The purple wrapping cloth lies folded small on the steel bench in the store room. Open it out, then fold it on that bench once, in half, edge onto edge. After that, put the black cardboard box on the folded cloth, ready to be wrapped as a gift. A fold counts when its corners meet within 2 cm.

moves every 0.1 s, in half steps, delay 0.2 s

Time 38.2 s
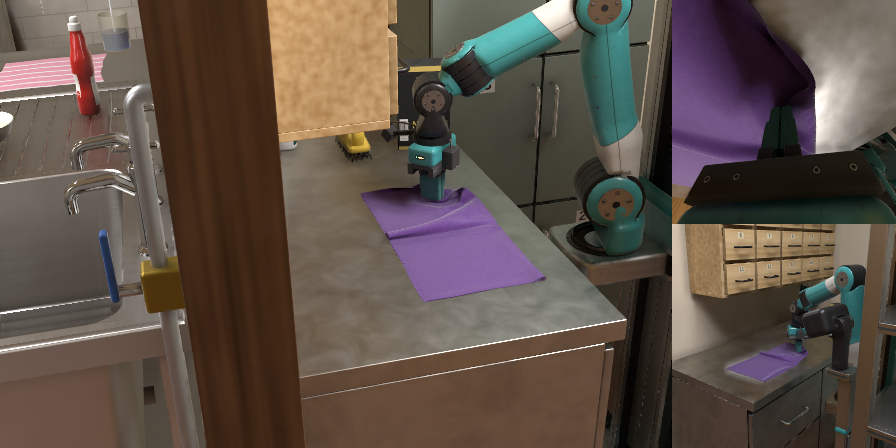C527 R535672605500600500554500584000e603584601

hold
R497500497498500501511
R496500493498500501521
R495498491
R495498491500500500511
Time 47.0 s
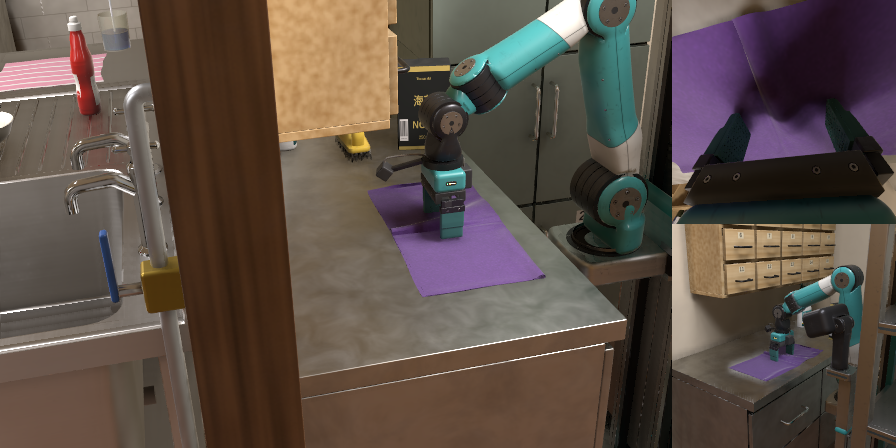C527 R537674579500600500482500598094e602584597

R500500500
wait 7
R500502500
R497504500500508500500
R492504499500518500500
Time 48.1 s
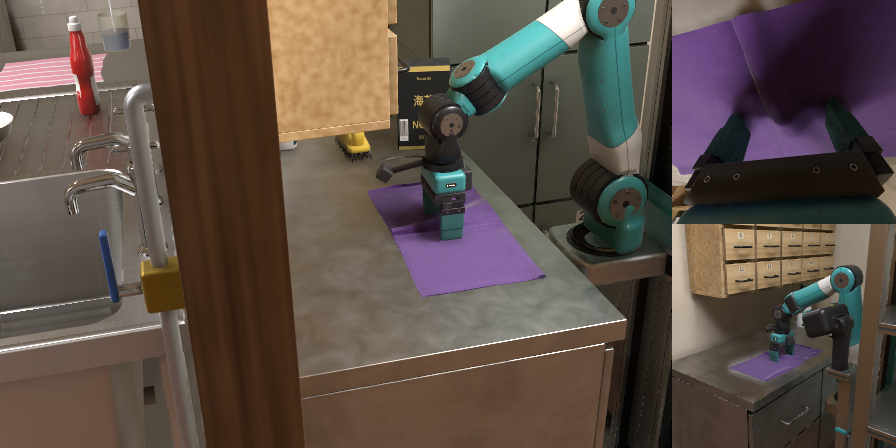C527 R537674580500600500482500598094e602584597

R487502500500526500500
R486504502500530500500
R483504502500532500500
R483504502500532500500
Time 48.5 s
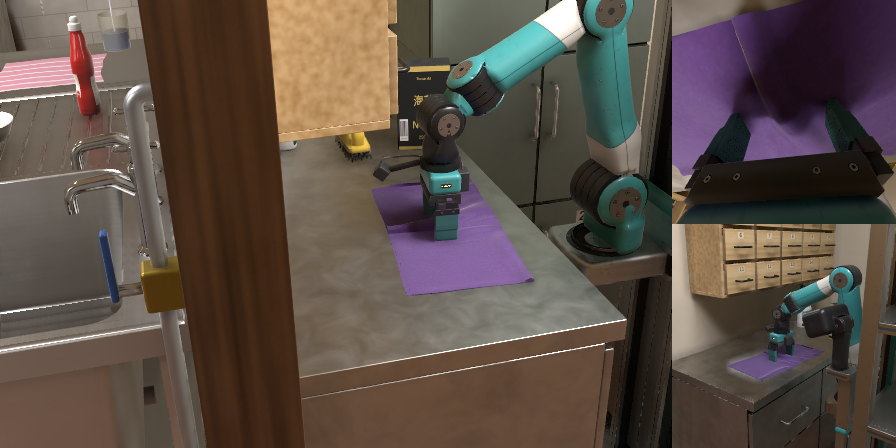C527 R535674580500600500496500600094e600585597

R484504500500534500500
R486504502500532500500
R486504502500532500500
R486504502500532500500
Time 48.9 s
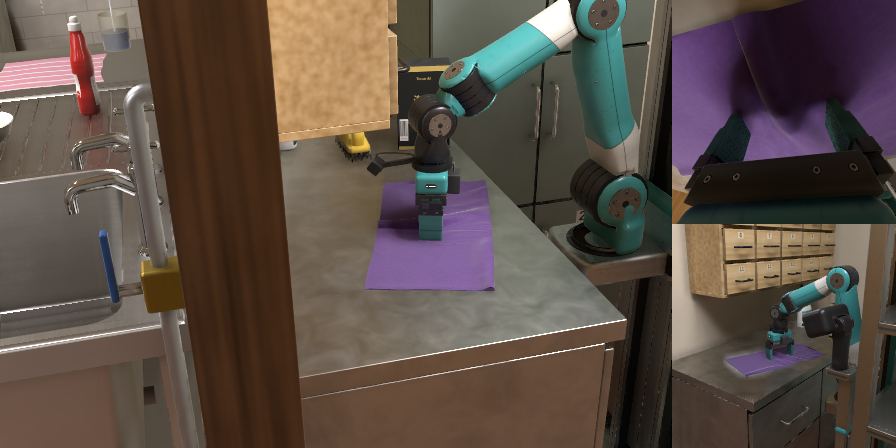C527 R532674580500600500520500598094e597585596

R487504500500532500500
R489504502500532500500
R489504502500532500500
R489504502500532500500
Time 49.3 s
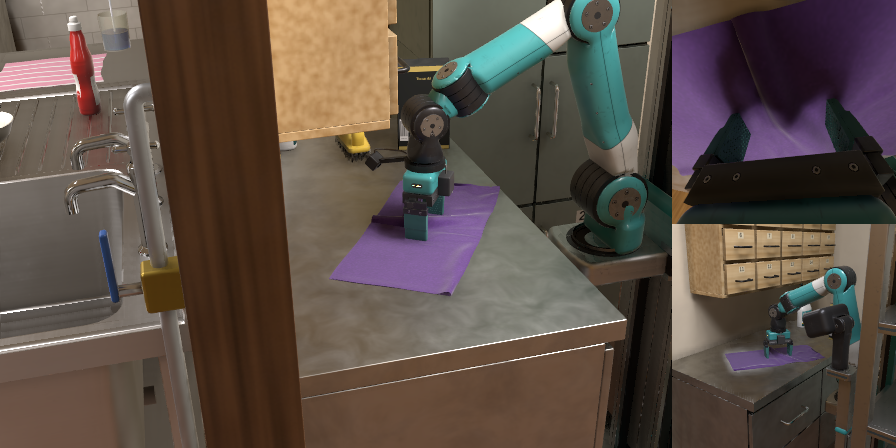C527 R528674580500600500545500589094e595586596

R490504503500532500500
R490504503500534500500
R491504502500534500500
R491504502500532500500
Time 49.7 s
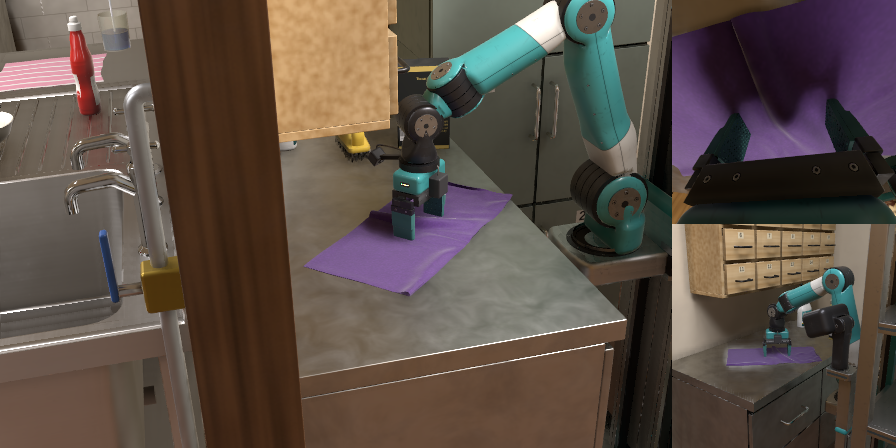C527 R526674581500600500565500576094e593586596

R491504502500532500500
R494504502500532500500
R494504502500532500500
R494504502500532500500
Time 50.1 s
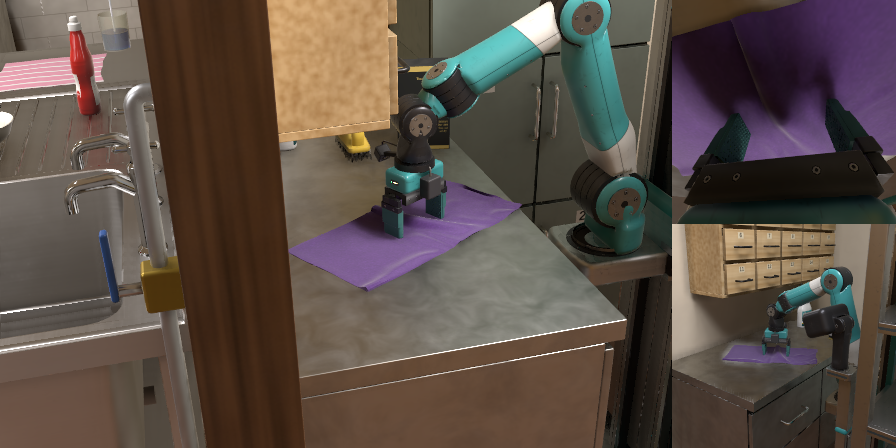C527 R524674581500600500579500562094e592587596

R493504504500532500500
R493504504500534500500
R494504502500530500500
R497504503500526500500
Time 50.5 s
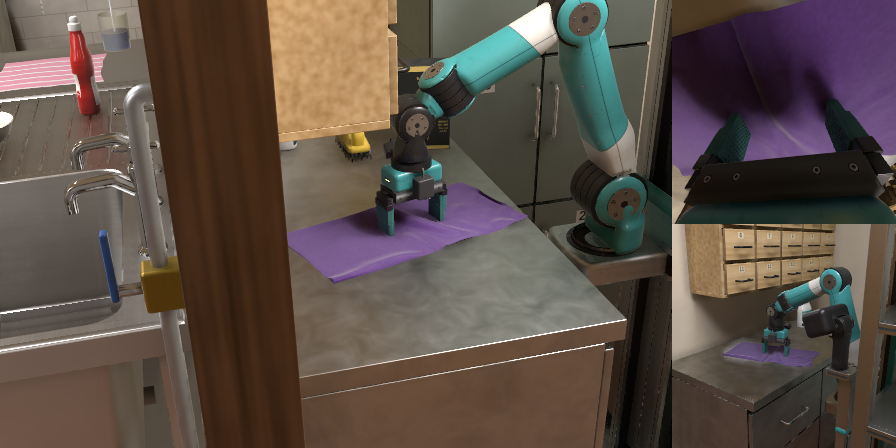C527 R523674582500600500592500539094e590587596

R497504503500518500500
hold
hold
R503476500
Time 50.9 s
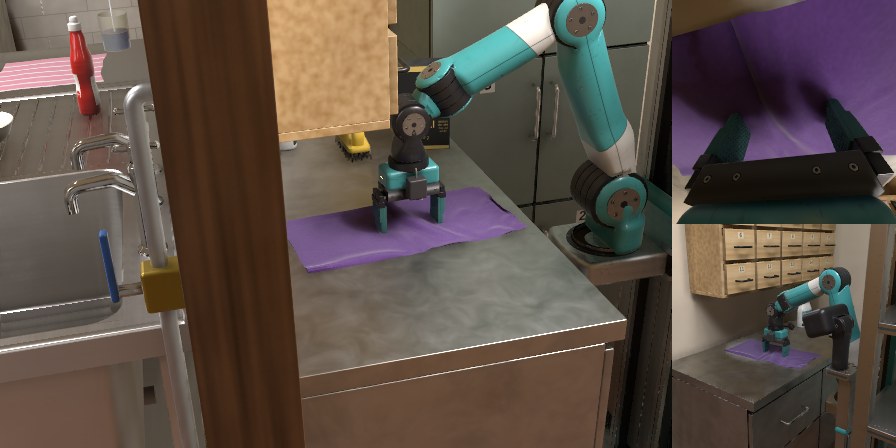C527 R522674582500600500596500526094e590587596

R508454503500500500490
R521450516500490500492
R533464529500480500489
R542480540500470500500
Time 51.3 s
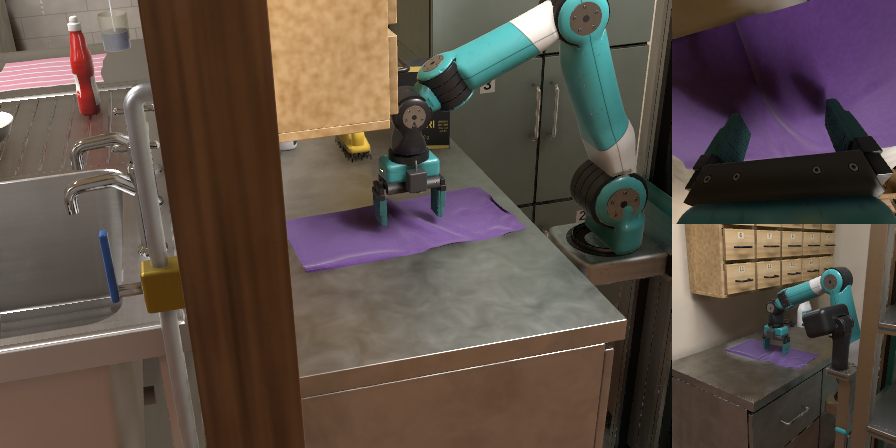C527 R523668583500600500596500527084e595586597

R549492548500464500479
R551500551500464500500
R551500551500464500487
R550500549502462499500
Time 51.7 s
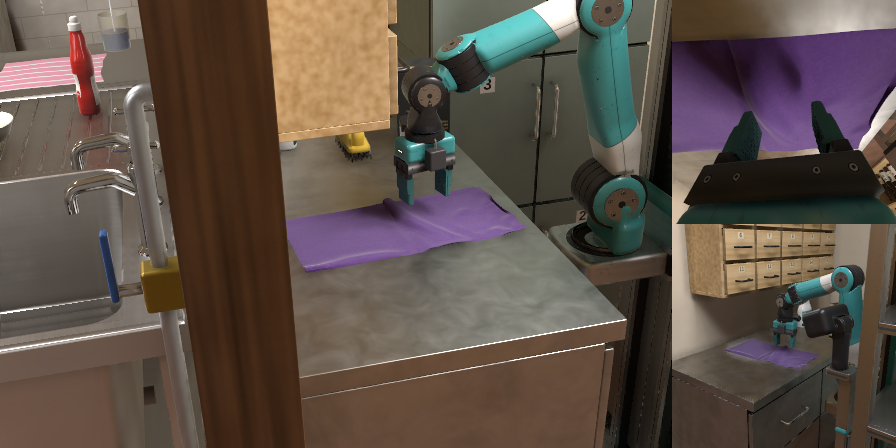C527 R533664592500600500588500548061e606584600

R550500549502462499488
R553500552502464499500
R550500549500466500490
R550504549500466500500
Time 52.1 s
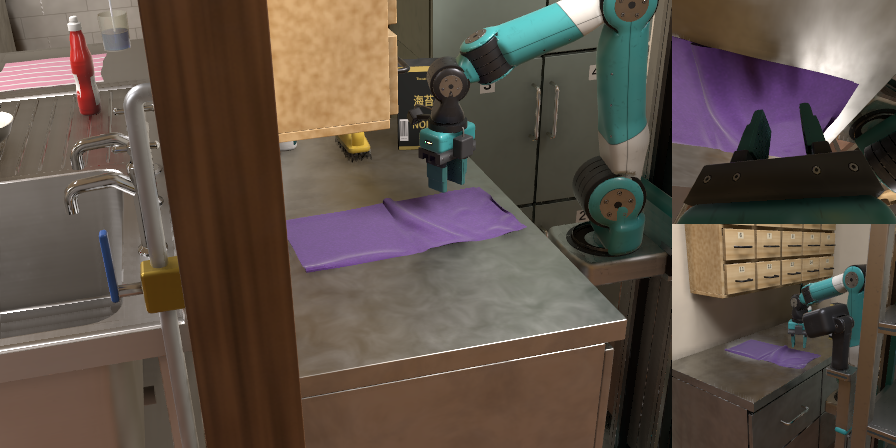C527 R544664603500600500571500570036e617583601

R549512545502470499500
R543524532502482499500
R537530521
R520522511
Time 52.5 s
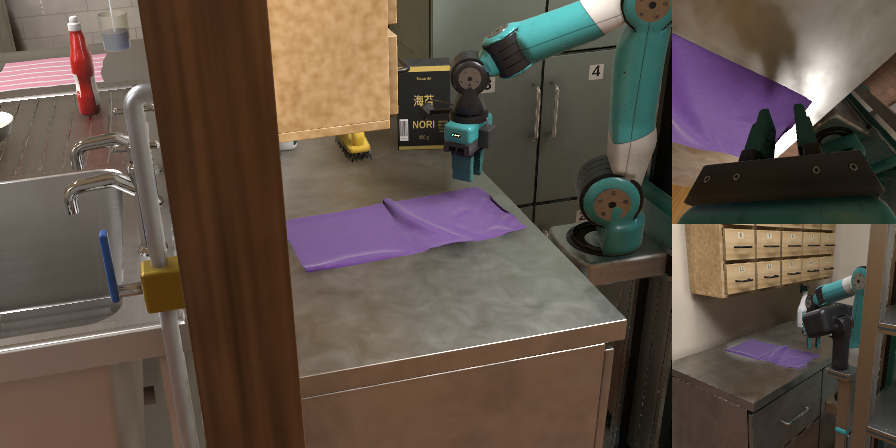C527 R555667613500600500553500585026e625584599

hold
hold
hold
R497512500
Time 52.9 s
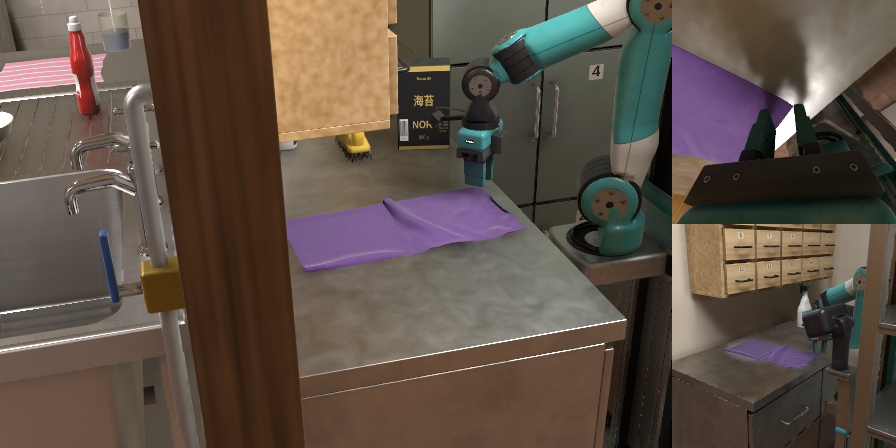C527 R558670615500600500552500585026e626584598

R494524500
R494518500
R497506500
R500500500
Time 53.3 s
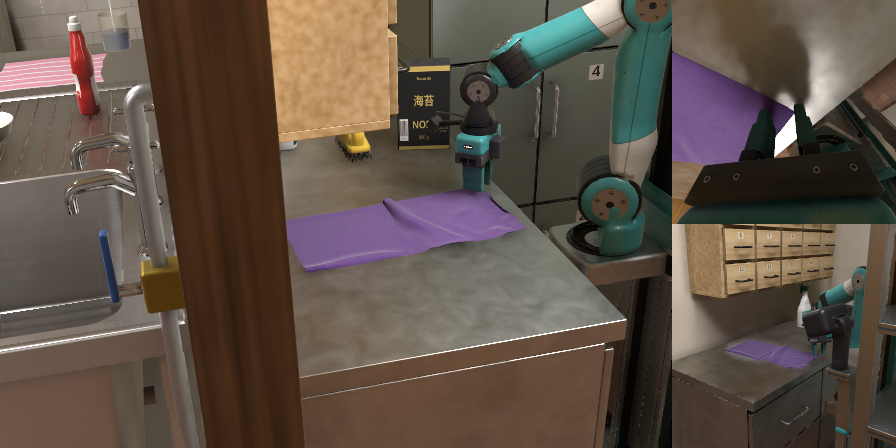C527 R557673615500600500552500585026e623584599

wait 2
R500502500
R500506500
R500508500
R500506500499498498500
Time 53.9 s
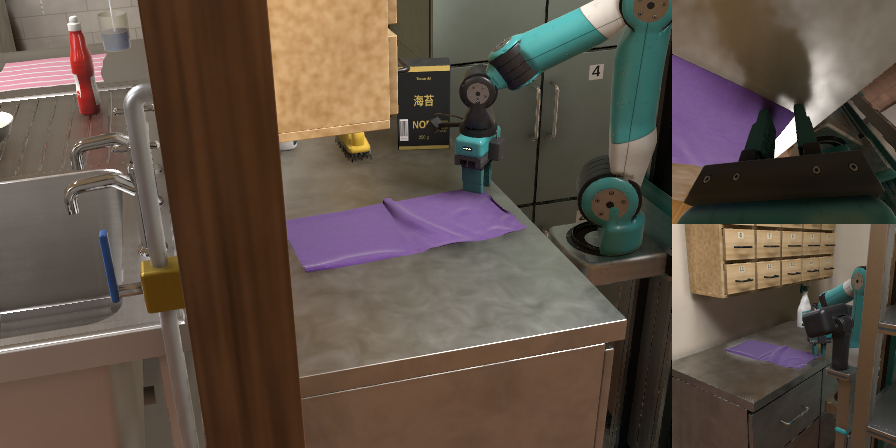C527 R557674615500600500552500585026e623584599

R500500500500500500500
hold
R500500500500500500500
hold
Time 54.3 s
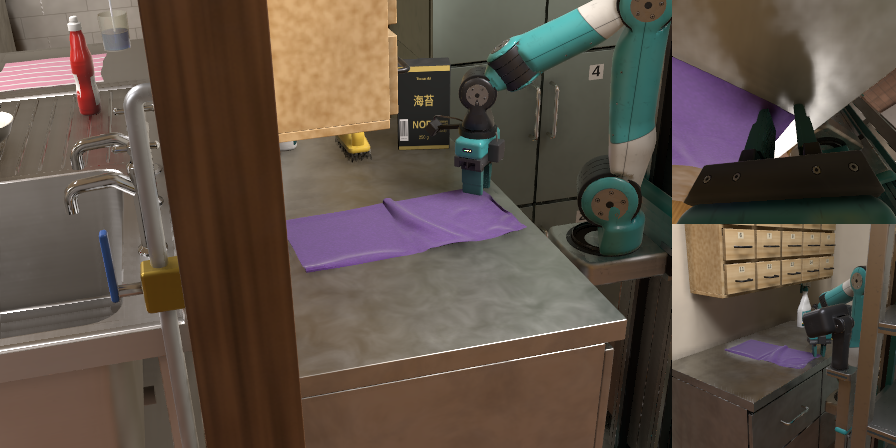C527 R557674615500600500552500585026e622584599

hold
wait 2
R503502500
R503504500
R500500500
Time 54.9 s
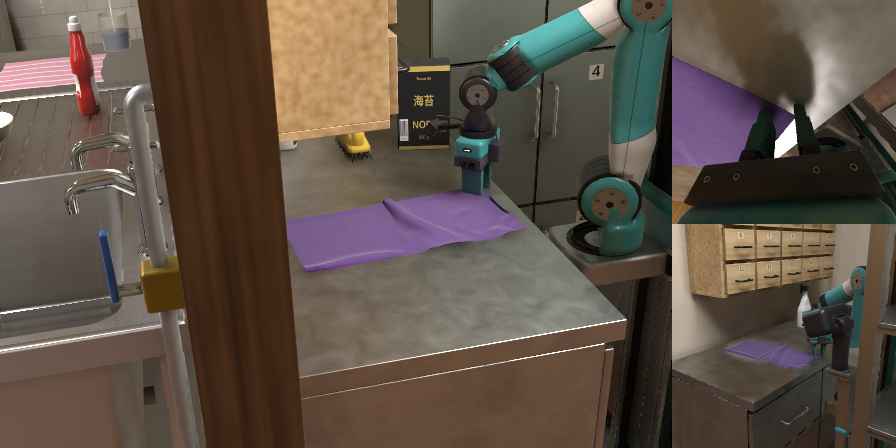C527 R557674615500600500552500585026e622584599

hold
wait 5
R500498500500500500490
R497498497
R496500493500500500493
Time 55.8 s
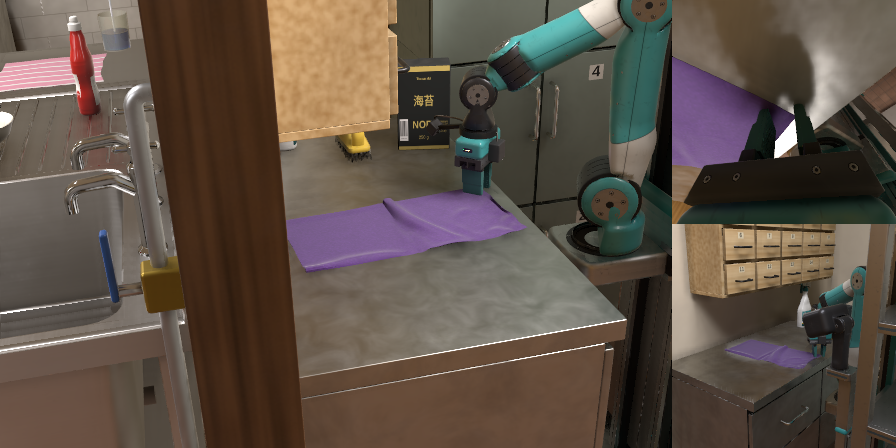C527 R557674615500600500552500585016e622584599

R495500491
R495500491500500500495
R496500493
R496500493
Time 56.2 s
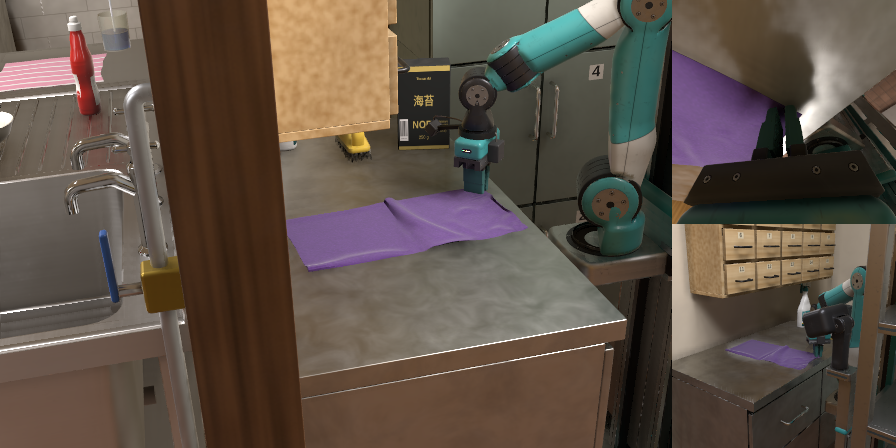C527 R556674613500600500552500585001e622584600

hold
R499498498
hold
hold
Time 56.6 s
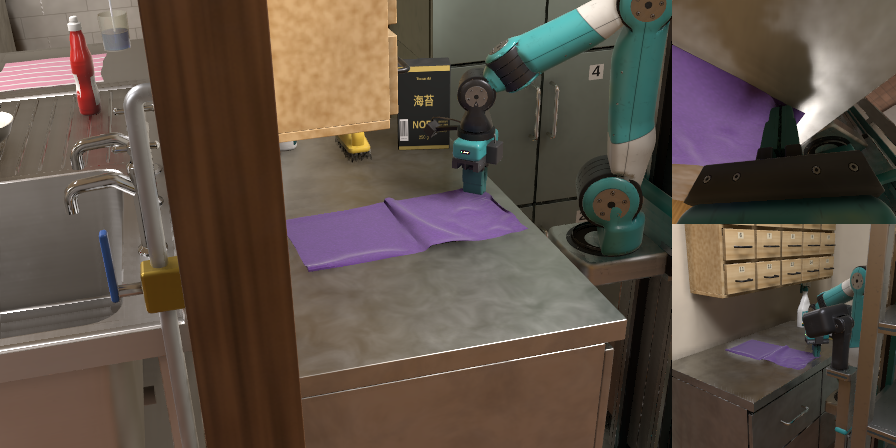C527 R556674612500600500552500585001e622584600

hold
R498486494500498497500
R495470485500494494500
R493456480501492492500
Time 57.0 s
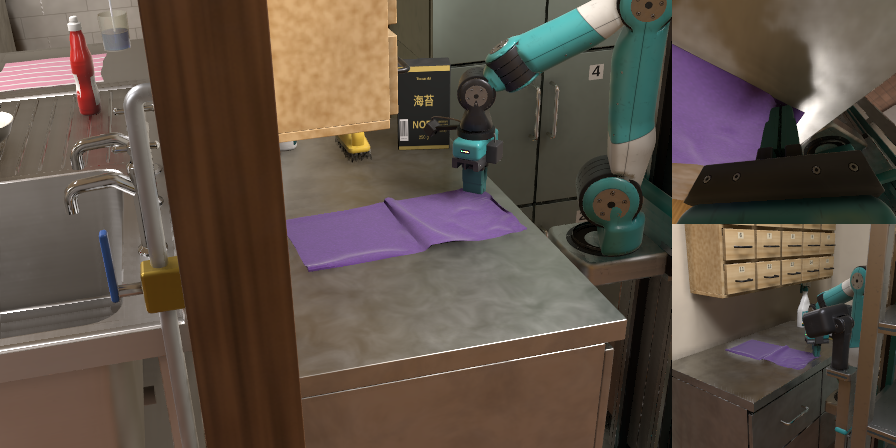C527 R555671611501600500551499586001e622584600

R492452478501492492500
R494458481499494493500
R495468485499496496500
R496484493500496497500
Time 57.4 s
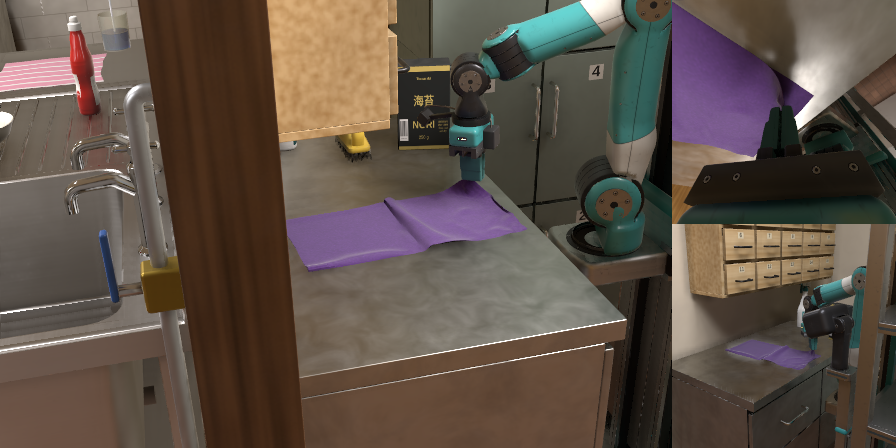C527 R554663608506600500547497588001e623584600

hold
R500500500
hold
R500496497
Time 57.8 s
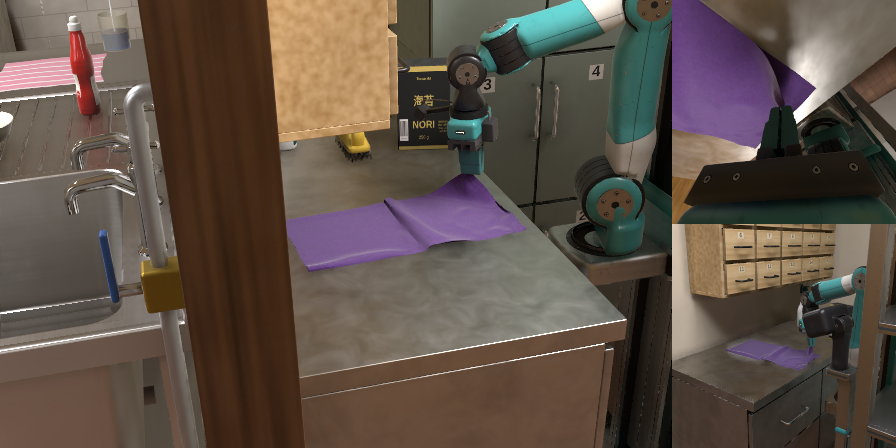C527 R554661607507600501545496589001e623584600

R501484483498492501500
R503468466498482504500
R501452449500472506500
R502442435500466506500
R505442429498464504500
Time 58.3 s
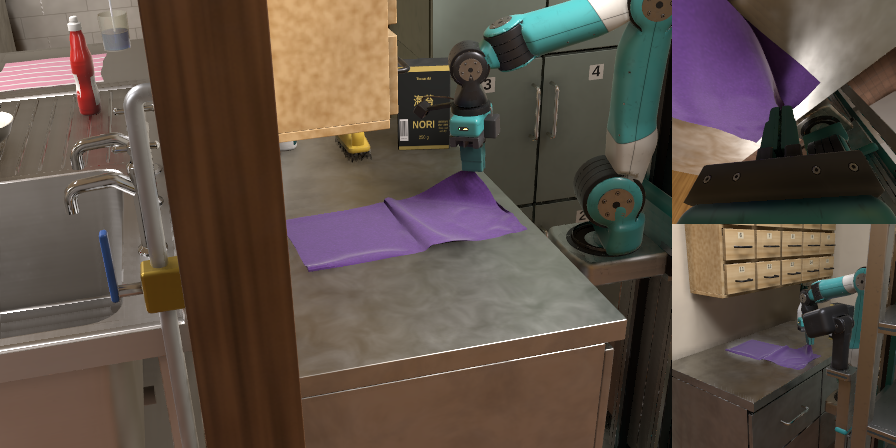C527 R554656602505600501538497593001e627584601

R508448427497464505500
R513458429497462503500
R518466426498462501500
R518474426498462501500
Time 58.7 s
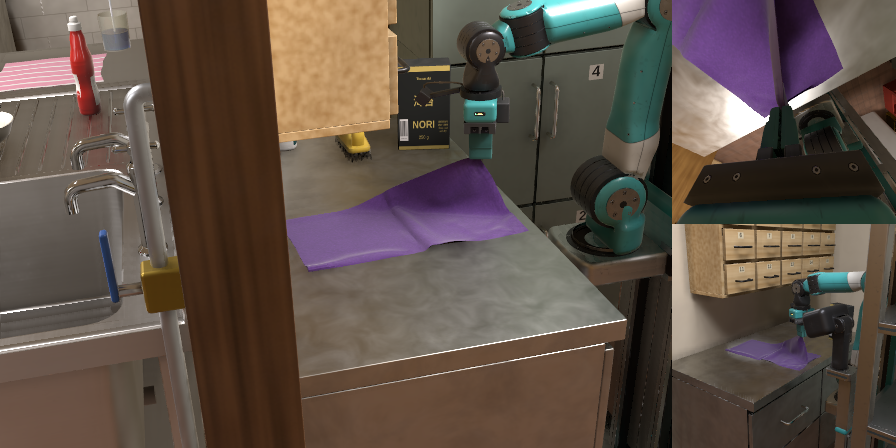C527 R555645587501600501512499599001e630585605

R521478429498464501500
R516484444498472501500
R512488458498478501500
R505494478499488498500
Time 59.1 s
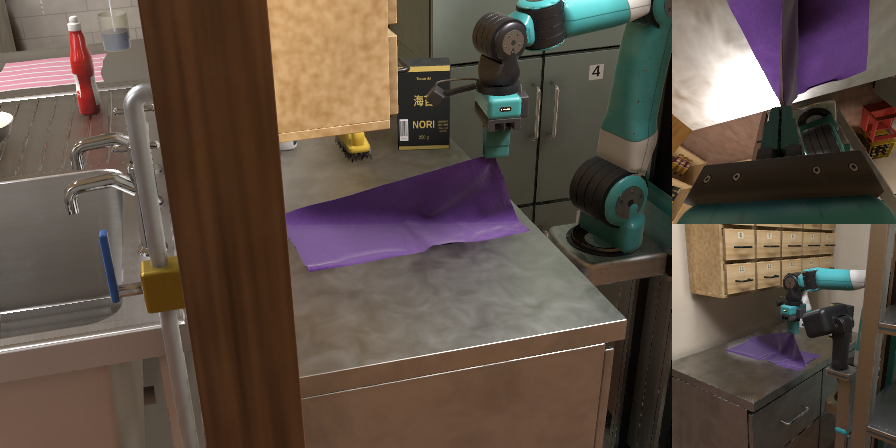C527 R560639571500600501484499599001e628585608

hold
R500500500
hold
hold
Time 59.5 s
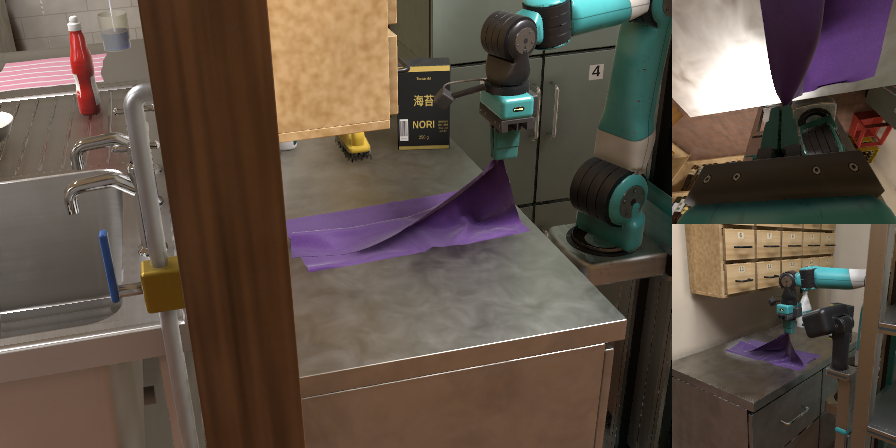C527 R560638568500600500478500598001e627584608

hold
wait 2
R507508481501492502500
R516514460503484503500
R523518446505478503500
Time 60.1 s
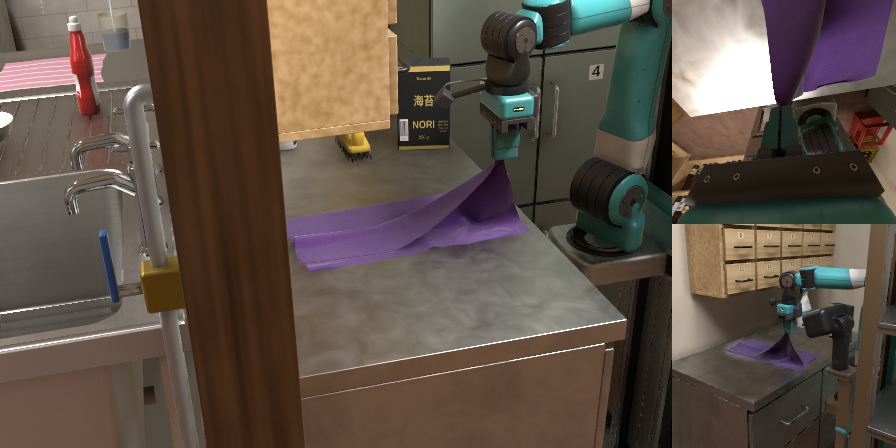C527 R561638567500600500477500597001e627584608

R523518444505476503500
R523520441505474503500
R522522439504476505500
R521518448504480505500
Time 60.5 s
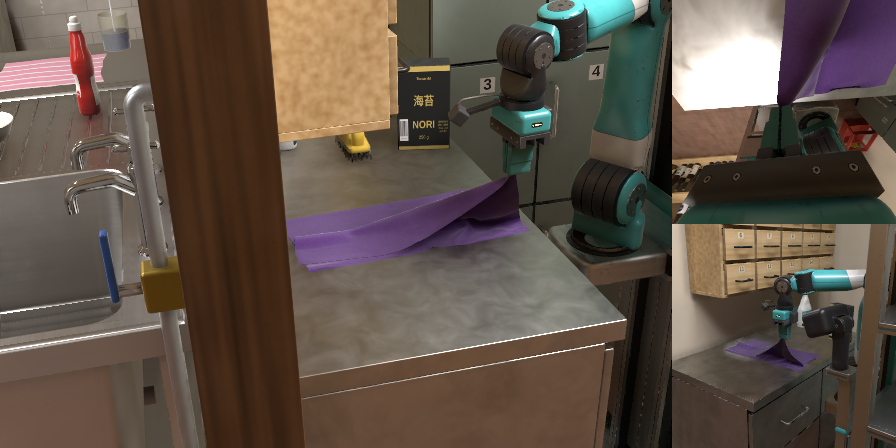C527 R565642556497600504462496593001e621584608

R518514456504482502500
R510508475503488500500
hold
hold
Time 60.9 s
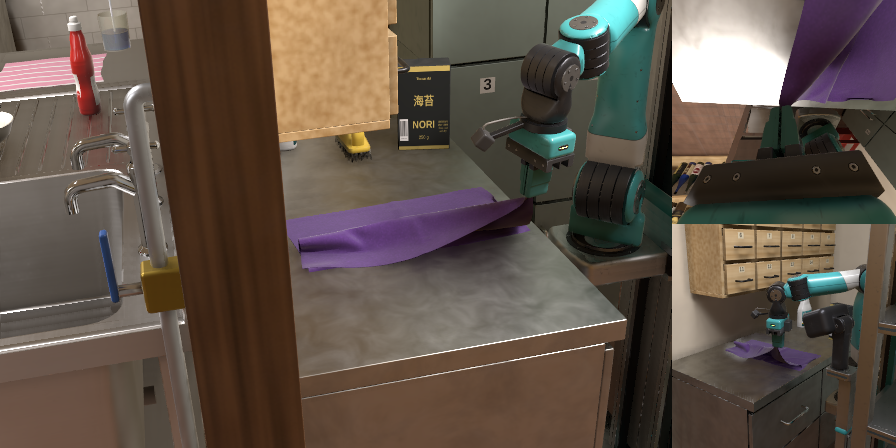C527 R569646546494600507449491586001e617583604

hold
hold
hold
hold
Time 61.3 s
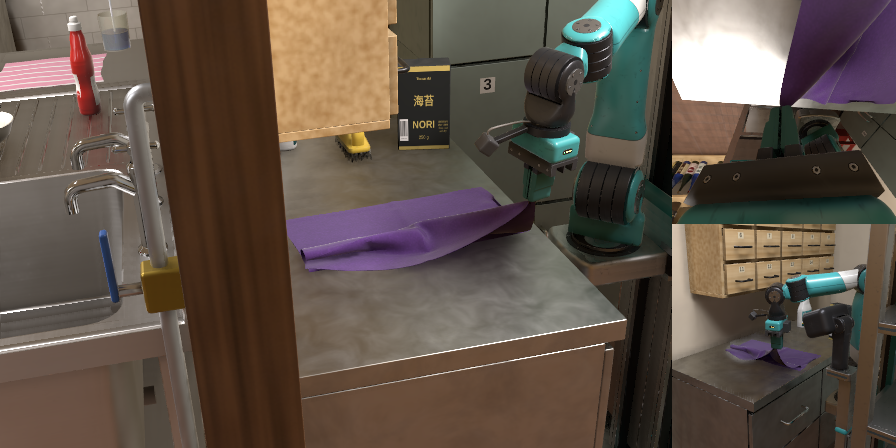C527 R569646546494600506449492586001e617583604

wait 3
R502502496
R508512485505492503500
R516526470512482505500
R522534458516476507500
R523538454516474507500
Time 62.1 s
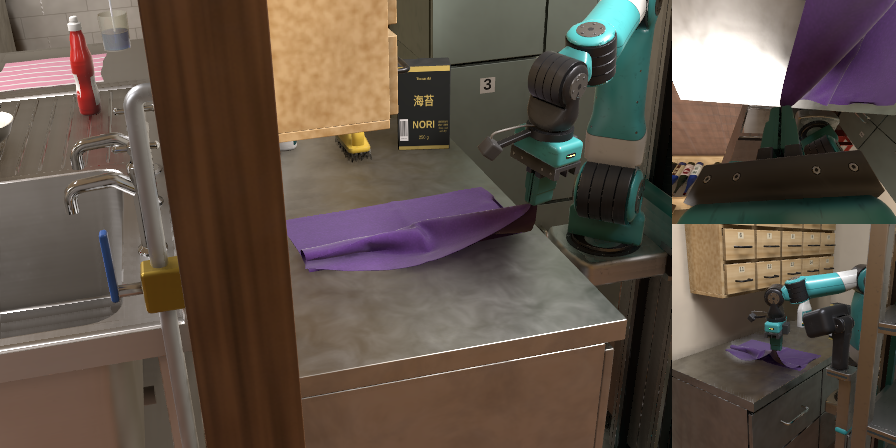C527 R571648542492599510444487582001e616583601

R525542452518472506500
R525542458518474506500
R521542463517478504500
R518540474515482503500
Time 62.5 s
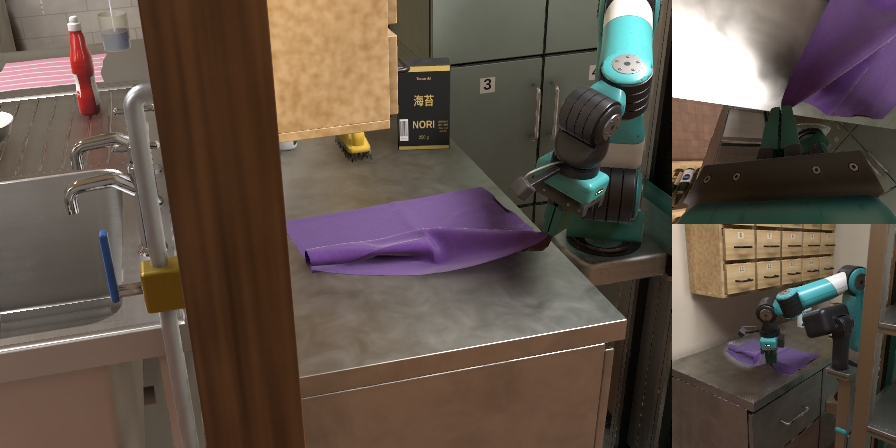C527 R577658532483596522429473565001e612584588

R517542477517484501500
R517542480517484501500
R516540481517486501500
R513534484514488501500
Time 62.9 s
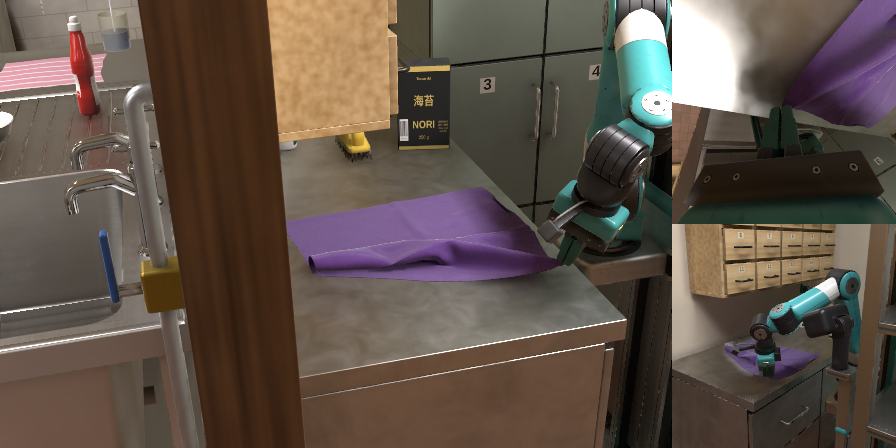C527 R580666528479593530423465554001e612587576

R508520491508492501500
hold
hold
hold
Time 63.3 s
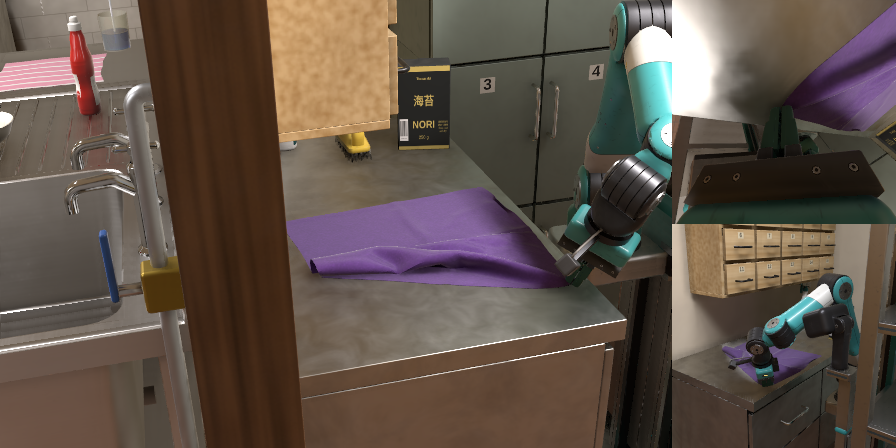C527 R582671525477591535420462546001e612589569

hold
R494498502500500500513
R491494505500500500519
R493494504
R496494498499500498500
R504494486495500497500
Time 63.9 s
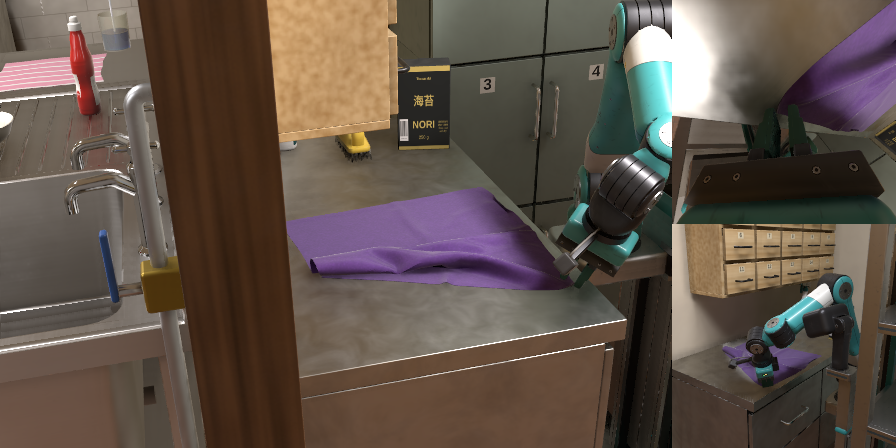C527 R580670526477591535420462546020e612589570

R510492475489500493513
R498492473485496489500
R478494477483492486520
R459496480480488483500
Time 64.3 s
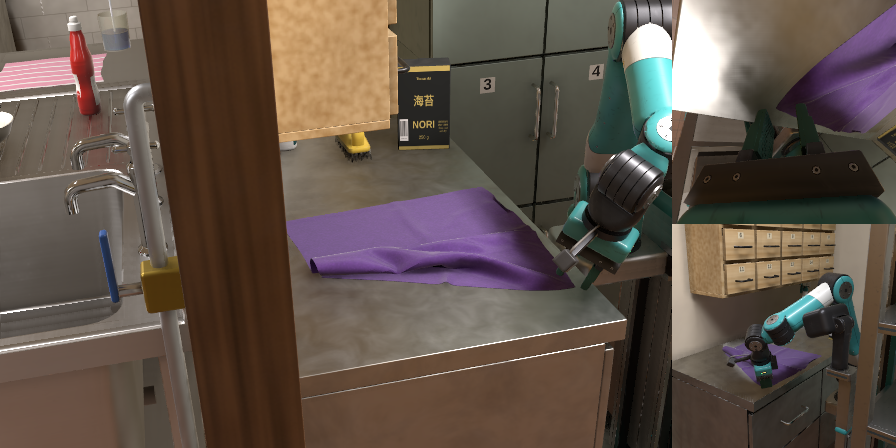C527 R581668523480593530419467548033e611588572

R448496479476484481520
R440496483476484481500
R434496488477484483505
R422500495483486486500
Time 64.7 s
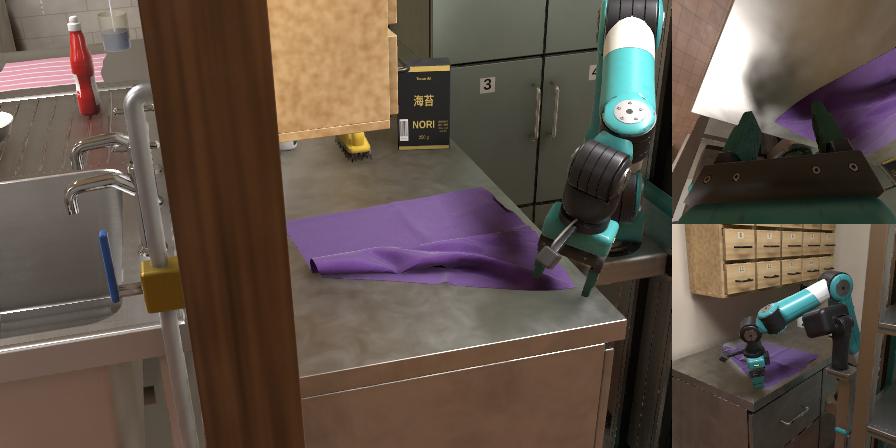C527 R572668518490598514411485543073e606588576

R415502502489488493504
R408506510493490498500
R405508515496490498504
R404508517496490498500
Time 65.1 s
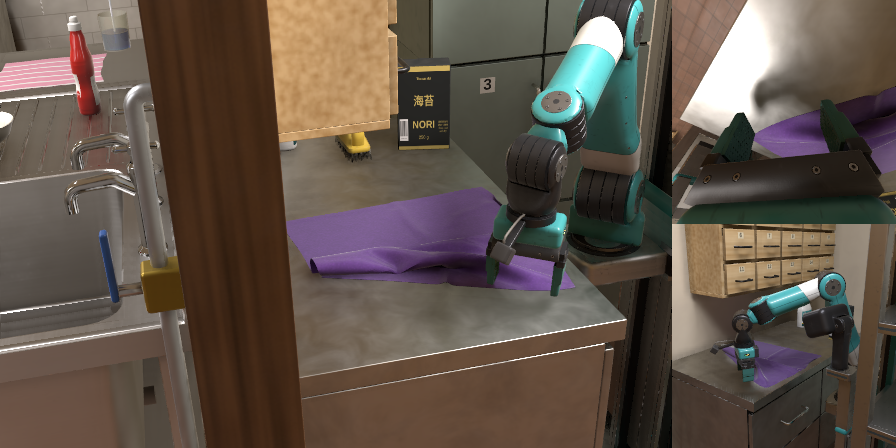C527 R553668518498600502406497534082e597589575

R401508519494490500504
R401508519496490501500
R401510519497490500503
R405510518497492500500
